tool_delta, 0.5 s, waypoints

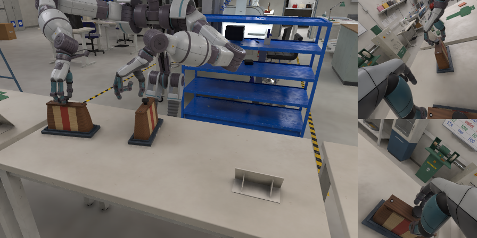R -534 445 1131, -2 100 1, -16 1 -99, 49, tips 21 23 153, 33 92 155, 9 92 155. L -208 392 1031, 0 100 0, 94 0 35, 46, tips 21 -13 152, 22 -103 153, 9 -54 92. Base. Camera 627, 0 44 90, 100 -1 0

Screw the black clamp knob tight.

R499502499498501441499t500500500i500501500m500500500 L499500500500500500499t500500500m500500500 B500500500
